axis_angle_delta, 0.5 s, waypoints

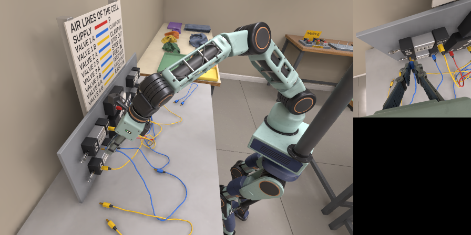R 415 631 203, 44 29 -85, 56 -83 1, 13. Base. Camera 3 850 692, 46 -63 -62, -76 -64 8

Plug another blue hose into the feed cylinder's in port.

position: -0.1 0.0 0.0; rotation: 0.62 -0.78 -0.09 0.2; gripper: 0.7
